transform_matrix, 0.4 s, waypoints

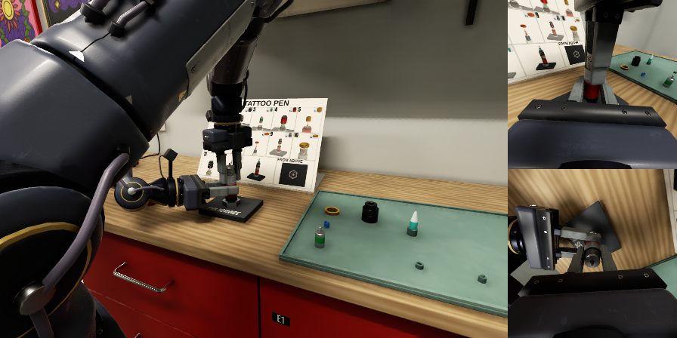R 542 -98 90, 0 0 -100, 89 -46 0, 29. L 543 -99 61, 73 -68 -9, -68 -73 0, 29. Base. Camera 16 -403 288, 87 40 -29, 41 -91 -3
right matrix: 0.461 0.888 -0.003 0.542 0.888 -0.461 0.003 -0.098 0.001 -0.004 -1.000 0.090; gripper: 0.029
left matrix: 0.069 -0.682 0.728 0.543 -0.065 -0.731 -0.679 -0.099 0.996 -0.001 -0.094 0.061; gripper: 0.029
base: 0.000 0.000 0.000

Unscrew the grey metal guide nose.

right matrix: 0.235 0.972 -0.004 0.542 0.972 -0.235 0.002 -0.098 0.001 -0.005 -1.000 0.094; gripper: 0.000
left matrix: 0.068 -0.682 0.728 0.543 -0.064 -0.731 -0.679 -0.099 0.996 0.000 -0.093 0.061; gripper: 0.000
